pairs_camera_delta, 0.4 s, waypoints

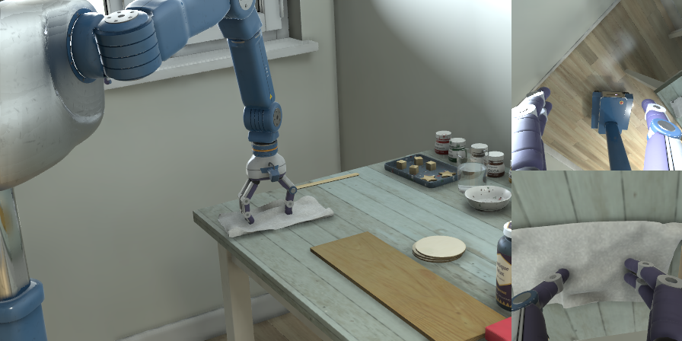R 30 98 1898, 6 94 34, -95 16 -27, 80, tips 0 -49 146, 12 48 147, -12 48 147. L -448 -236 2075, 7 94 34, 95 4 -32, 126, tips 0 75 145, 12 -74 147, -12 -74 147. Camera 759, -8 -94 -34

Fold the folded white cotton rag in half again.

R: position x=-17 y=+18 z=-49 rotation rx=-1.0 ry=-8.4 rz=-2.7 grip=+1 thumb thumb_x=+0 thumb_y=+0 thumb_z=+0 index index_x=+0 index_y=+0 index_z=+0 middle middle_x=+0 middle_y=+0 middle_z=+0 | L: position x=+0 y=+0 z=+0 rotation rx=+0.1 ry=+0.0 rz=+0.0
